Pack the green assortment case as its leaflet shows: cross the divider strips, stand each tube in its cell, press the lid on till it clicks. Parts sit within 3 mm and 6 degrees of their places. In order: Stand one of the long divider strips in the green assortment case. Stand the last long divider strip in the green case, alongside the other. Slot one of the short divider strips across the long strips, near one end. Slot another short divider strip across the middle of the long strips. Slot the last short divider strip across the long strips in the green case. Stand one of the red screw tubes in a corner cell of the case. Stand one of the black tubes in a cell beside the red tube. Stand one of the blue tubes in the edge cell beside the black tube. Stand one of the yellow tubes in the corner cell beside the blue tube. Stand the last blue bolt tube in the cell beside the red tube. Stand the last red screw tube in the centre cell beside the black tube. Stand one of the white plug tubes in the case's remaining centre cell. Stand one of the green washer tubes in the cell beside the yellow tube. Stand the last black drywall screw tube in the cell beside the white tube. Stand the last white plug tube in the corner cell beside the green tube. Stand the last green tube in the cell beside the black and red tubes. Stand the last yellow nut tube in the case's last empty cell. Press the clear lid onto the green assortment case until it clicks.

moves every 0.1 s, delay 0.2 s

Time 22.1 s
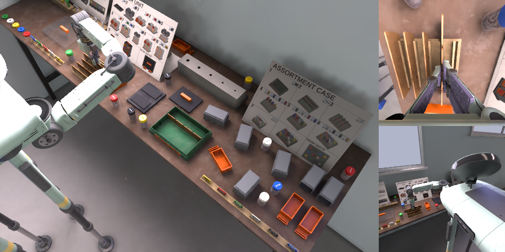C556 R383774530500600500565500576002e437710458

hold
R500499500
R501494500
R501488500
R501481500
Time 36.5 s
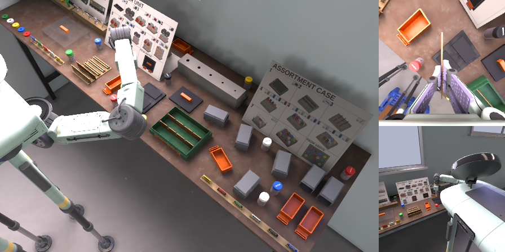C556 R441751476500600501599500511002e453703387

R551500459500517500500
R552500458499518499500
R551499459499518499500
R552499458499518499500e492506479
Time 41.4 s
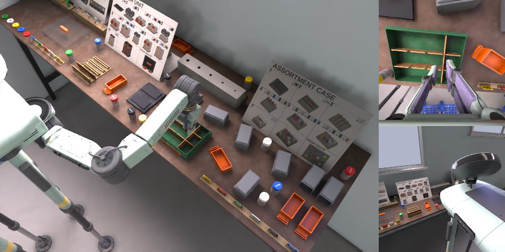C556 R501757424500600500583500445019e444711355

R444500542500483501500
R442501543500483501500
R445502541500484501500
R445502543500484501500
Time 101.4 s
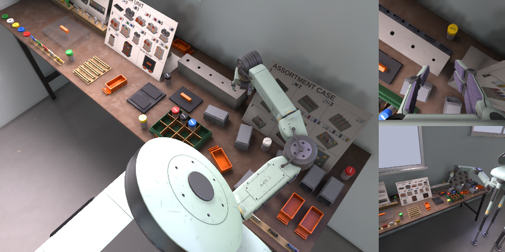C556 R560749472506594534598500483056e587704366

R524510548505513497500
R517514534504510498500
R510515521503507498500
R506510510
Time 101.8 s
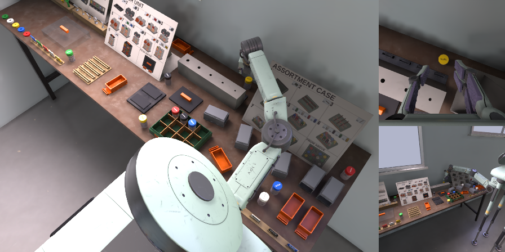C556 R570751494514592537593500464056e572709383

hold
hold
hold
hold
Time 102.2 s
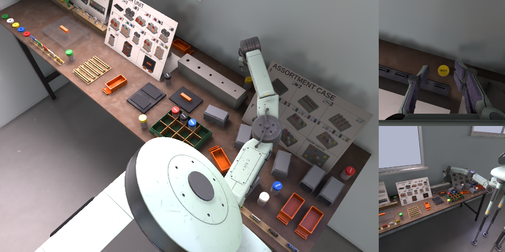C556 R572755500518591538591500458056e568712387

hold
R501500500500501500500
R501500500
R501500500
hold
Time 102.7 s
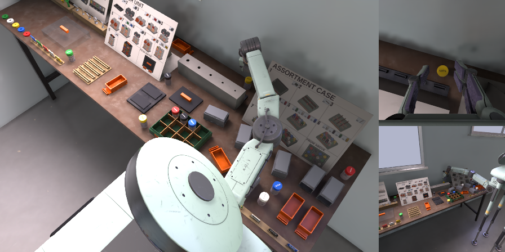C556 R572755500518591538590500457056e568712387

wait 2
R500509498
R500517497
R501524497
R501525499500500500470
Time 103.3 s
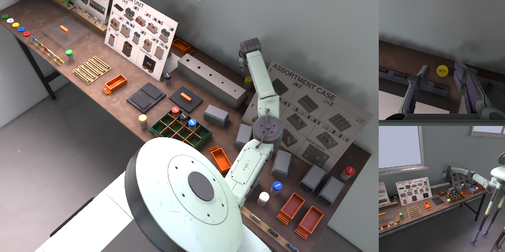C556 R572758500518591538590500457056e569712387

R500522500
R500516500
R500508500
hold
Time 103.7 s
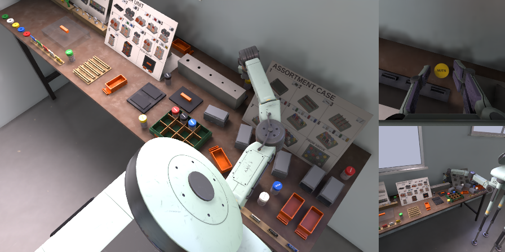C556 R573767499518591538590500457048e571716386

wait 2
R500500500
R500498500500500500493
R500490500
R499479499
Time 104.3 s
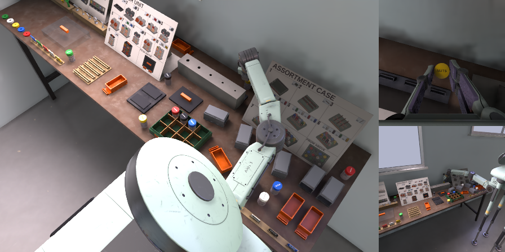C556 R573768499518591538590500457033e572717386

R500464499
R501456500
R500460500
R499472500
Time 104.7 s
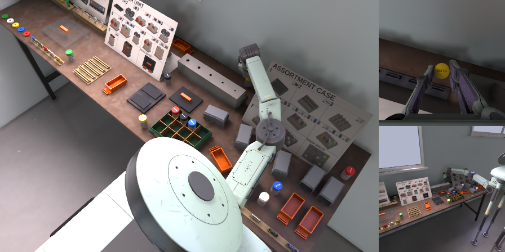C556 R573761499518591538590500457033e571713386

R499485500
hold
hold
hold
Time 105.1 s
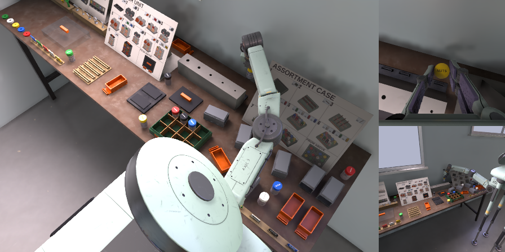C556 R573748499518591538590500457033e567708387

R495495494500497500500
R489489487500493500500
R481484476500489500500
R474486467500486501500
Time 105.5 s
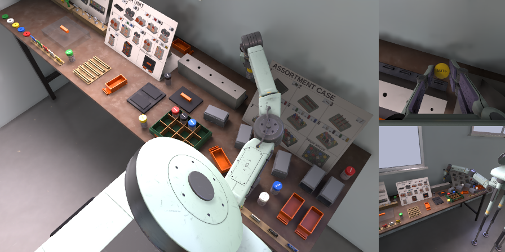C556 R571747497518590539592500460033e568708386

R467492458500482501500
R462497452499480501500
R459500449499480501500
R458500450498480501500
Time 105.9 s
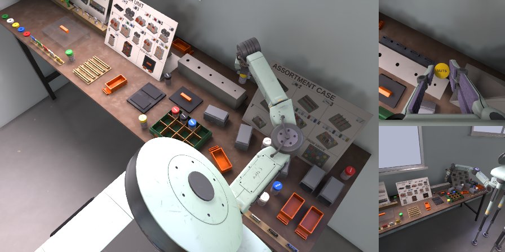C556 R560742483509590543598500480033e580703374

R458500450498479500500
R458501448499479500500
R460501448499480501500
R461501449499480501500
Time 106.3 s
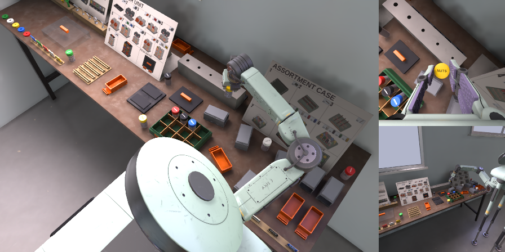C556 R543742462497590543600499508033e590701360

R461500450499479501500e512509482
R462500453499480500500e509510488
R465505458499481500500
R469512464499483500500
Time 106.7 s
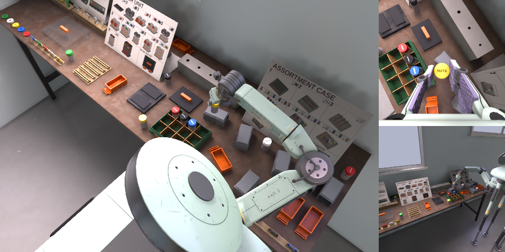C556 R528743441485590541593499536033e596703350

R479515475499487501500
R488514485499490501500
R495508493
R498503498
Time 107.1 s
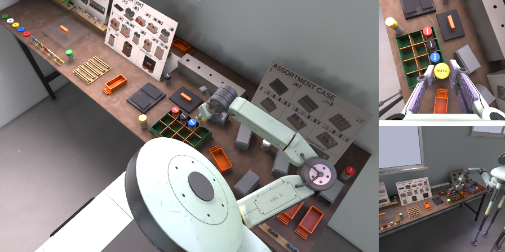C556 R517747428477590536584499555033e598707348

hold
hold
R500506500
R500514499
R500522499
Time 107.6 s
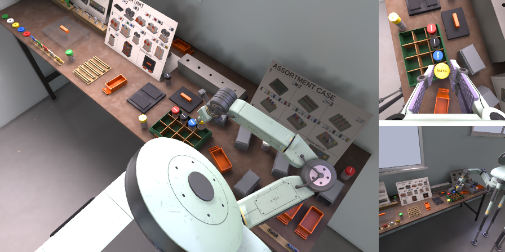C556 R516749427476591535582500557033e599709348

R500526499
R500527499
R500526499
R500519500
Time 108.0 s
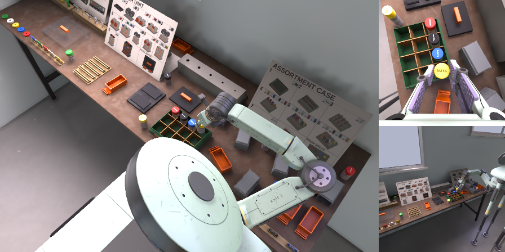C556 R516756427476591535582500557033e600712348

R500513500
R500507500
hold
hold
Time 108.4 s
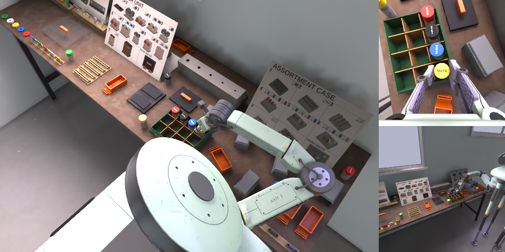C556 R516765427476591535582500557033e601716348

R500499500
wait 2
R500500500
R500501501
R500502501
R500503500500500500515
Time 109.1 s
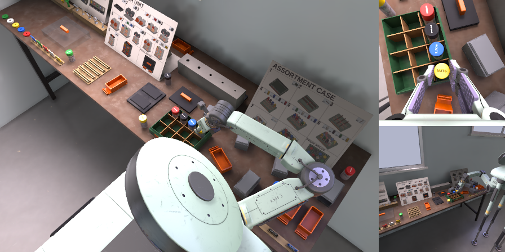C556 R516766427476591535582500557033e601716348

R500502500500500500510
hold
hold
hold
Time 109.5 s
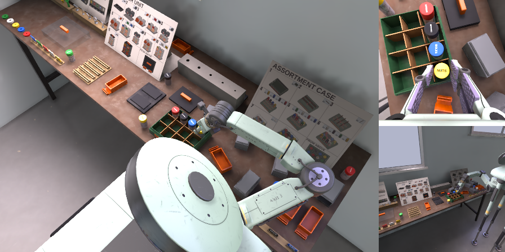C556 R516767427476591535582500557042e601716348

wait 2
R500498500
R500495500
R501488500
R501480500500501500513
R503470498498505499500
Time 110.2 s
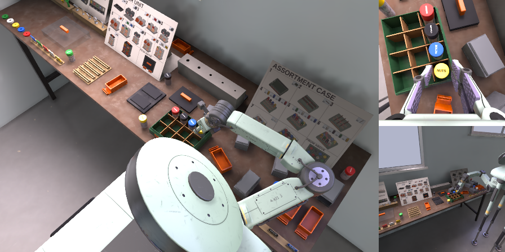C556 R516765427476591535582500557043e601716348

R508464493496510497500
R523468481494516496500
R539479468492519497500
R548490460492520498500
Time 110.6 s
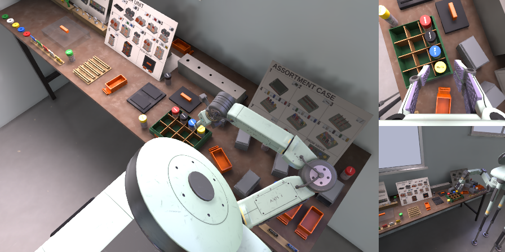C556 R521751424483593533589500546056e599705345

R549497458492519498500e509496449
R549501457492518498500e507500448
R551502457492518498500e505503446
R551503456492518499500
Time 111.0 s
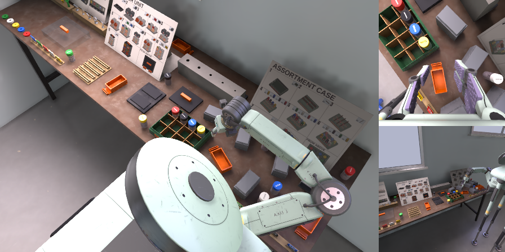C556 R538749409493596528597500523056e602702329

R549503456491518499500
R550502455491519500500
R549501456492518500500
R550500456492518501500
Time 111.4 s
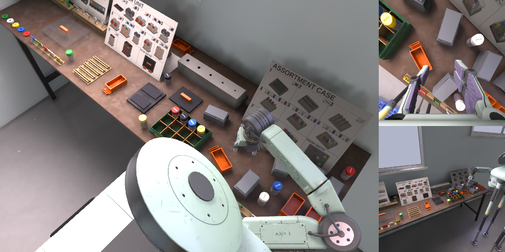C556 R558749392500598518600500498056e603704306

R548502458492518502500
R545507461492518502500
R538513466493516502500
R525517477494512501500
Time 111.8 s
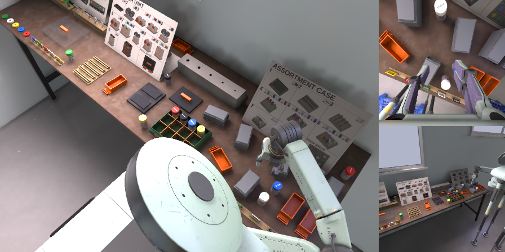C556 R579750374501600507596501472056e600706286

R514517486496508501500
R506511494
R502504498499501499500
hold
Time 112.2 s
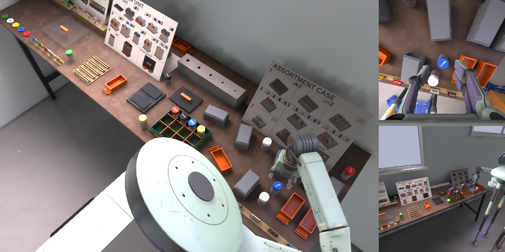C556 R588756366499600501591501458056e597709277

R500500500
R500501500
R500509500
R500518500
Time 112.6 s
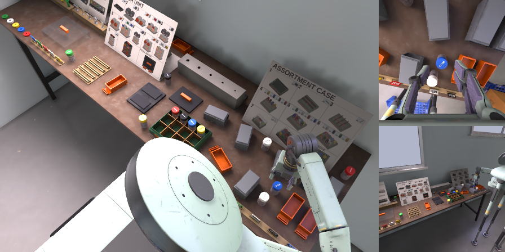C556 R588756366500600500590500457056e597709277

R500525500
R500527500500500500470
R499523500
R500517500
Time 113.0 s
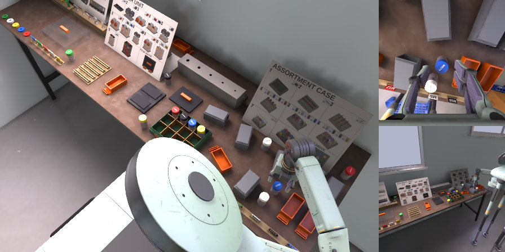C556 R588764366500600500590500457056e597711277

R500509500
hold
hold
hold
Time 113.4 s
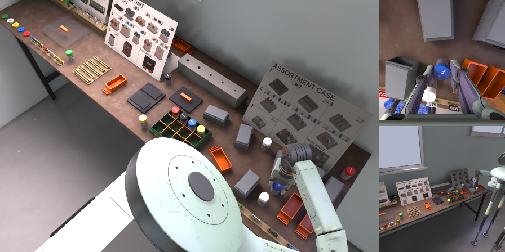C556 R588770366500600500591500457033e598715276

hold
R500498500
R500489500
R500478500
R500465500e498488502
R500458500e497484503
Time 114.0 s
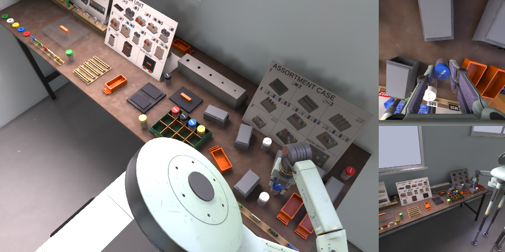C556 R588768366500600500591500457032e598714276

R500462500
R500472500
R500486500
hold
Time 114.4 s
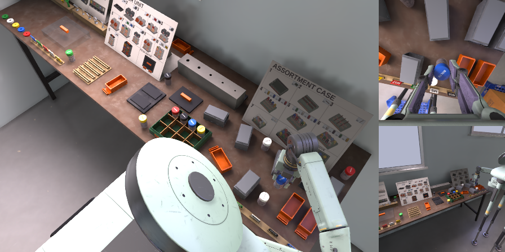C556 R588753366501600500590500457032e596708277

hold
hold
R494494504
R487488509
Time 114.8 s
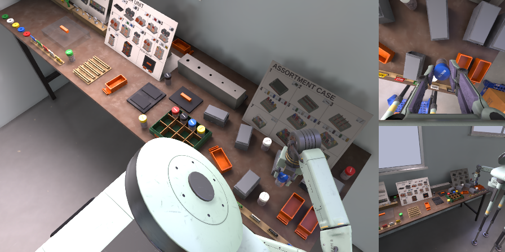C556 R588750366500600500591500457032e596706278

R475483518
R465484526
R456489532
R450495536e510487550
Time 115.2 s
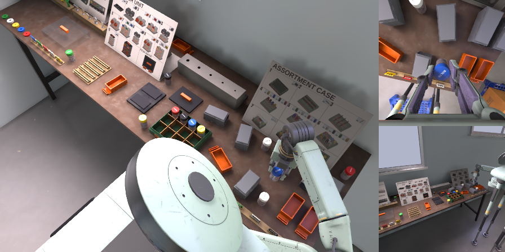C556 R581745371501600500590499457032e597702282

R446498539e512494559
R447500539e510500565
R447500540e505501569
R447500540e501507574
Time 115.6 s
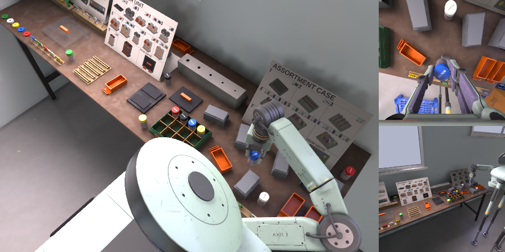C556 R560743385501600499591499458032e599695303

R447500540e493502570
R447500538e487503568
R447499538e480502567
R447499538e474498562
